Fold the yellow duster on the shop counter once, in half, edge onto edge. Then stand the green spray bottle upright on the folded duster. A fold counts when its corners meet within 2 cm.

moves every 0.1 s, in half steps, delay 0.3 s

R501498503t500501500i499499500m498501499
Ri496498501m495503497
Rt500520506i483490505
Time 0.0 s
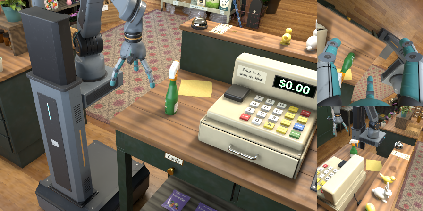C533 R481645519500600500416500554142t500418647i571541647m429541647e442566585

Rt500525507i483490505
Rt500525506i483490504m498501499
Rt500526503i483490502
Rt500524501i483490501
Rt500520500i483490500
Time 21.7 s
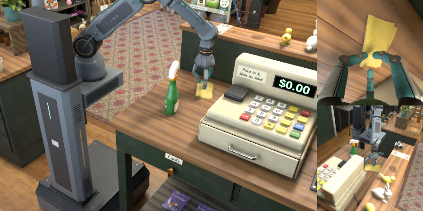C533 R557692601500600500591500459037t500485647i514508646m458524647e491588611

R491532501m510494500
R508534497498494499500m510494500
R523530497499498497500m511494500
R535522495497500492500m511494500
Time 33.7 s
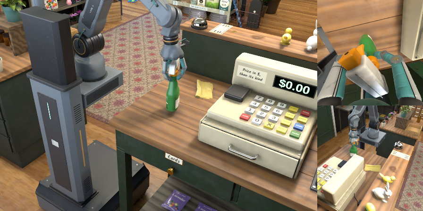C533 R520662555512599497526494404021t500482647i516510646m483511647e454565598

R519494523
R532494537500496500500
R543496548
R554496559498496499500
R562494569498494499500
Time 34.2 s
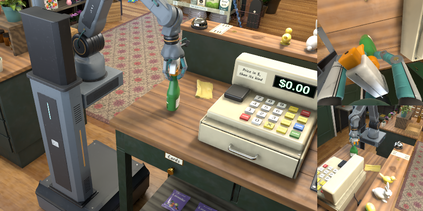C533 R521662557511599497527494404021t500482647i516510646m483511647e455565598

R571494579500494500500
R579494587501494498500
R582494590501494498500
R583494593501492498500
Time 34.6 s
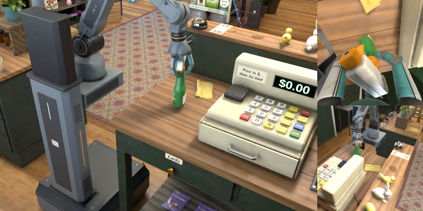C533 R528662564511599497528494404021t500482647i516510646m483511647e459566601

R583492593
R581494592500494500500i475486484m527482481
R579494587500494500500
R573494580501494498500
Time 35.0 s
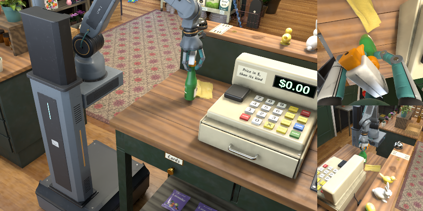C533 R543662580512599497532493406021t500482647i516510646m483511647e466569606

R562498571501494498500
R550504557
R530516536
R516524520
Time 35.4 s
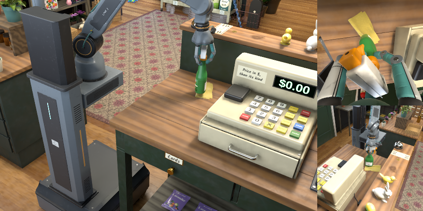C533 R556661595511599498536494407021t500482647i515510646m483510647e476574611

R503522508
R499514502
hold
R498500499
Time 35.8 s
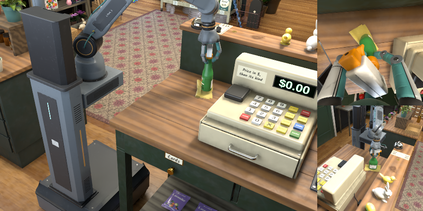C533 R563664603512599498537493407021t500482647i515510646m483510647e481578614

R498496499
hold
hold
hold
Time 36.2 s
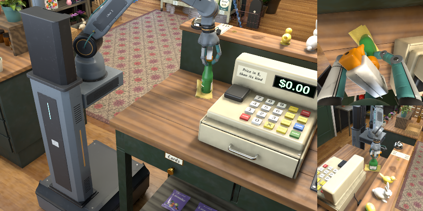C533 R563667603512599498537494407021t500482647i515510646m483510647e482578614

hold
R496494500
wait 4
R497498501t500511495i487492493m515491492
Rt500499500i499500500m501500500
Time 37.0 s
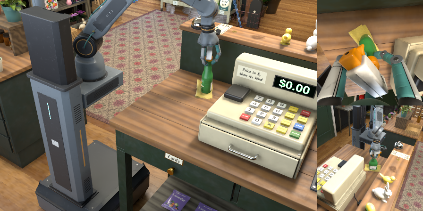C533 R563667603512599498537493407021t500482647i516510646m483510647e481578613

Rt500498500i502501500m498501500
Rt500496500i503502500m497502500
Rt500490499i509505499m492505499
Rt500477499i521512499m481511499
Rt500470500i528516500m473515500
Rt500472500i526514501m475514500
Ri516509500
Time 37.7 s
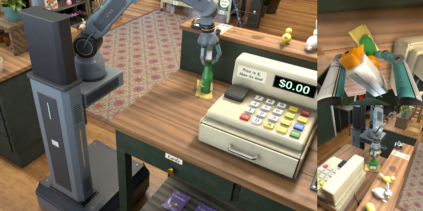C533 R563666603512599498537493407030t500477647i519512646m479512647e481578613

hold
hold
Rm499500500
R500492500
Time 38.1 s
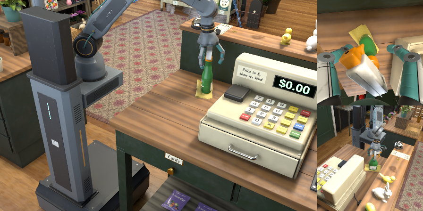C533 R563666603512599498537493407094t500445647i547527647m453528647e481578613

R500478500
R500458500
R499436502
R499414502
R499390502
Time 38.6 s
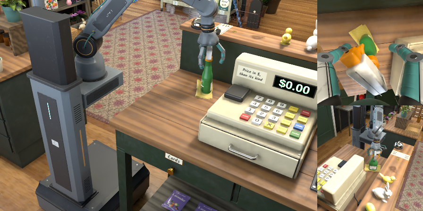C533 R563666603512599498537494407099t500442647i549529646m450529647e481578613

R500382500
R497388501
R497406501
R497426501
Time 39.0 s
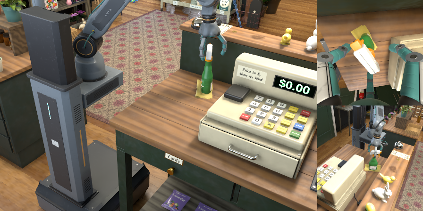C533 R563653603512599498537493407099t500442647i550529646m450529647e478576614

R500450500
R500472500
hold
hold
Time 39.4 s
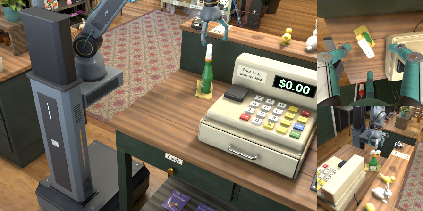C533 R563636603512599498537493407099t500442647i550529646m450529647e477575614

hold
hold
hold
hold
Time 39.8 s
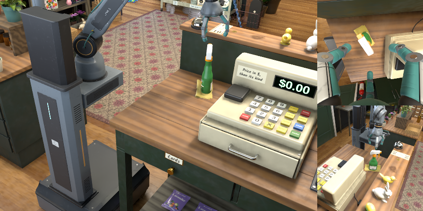C533 R563633602512599498537493407099t500442647i550529646m450529647e477575614

hold
hold
hold
hold
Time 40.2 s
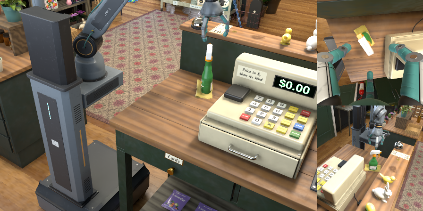C533 R563633602512599498537493407099t500442647i550529646m450529647e477575614

hold
hold
hold
hold
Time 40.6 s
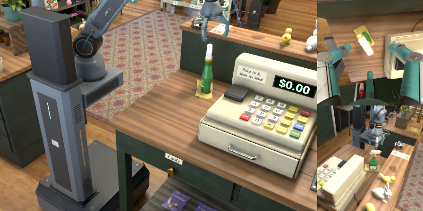C533 R563633602512599498537493407099t500442647i550529646m450529647e477575614

done
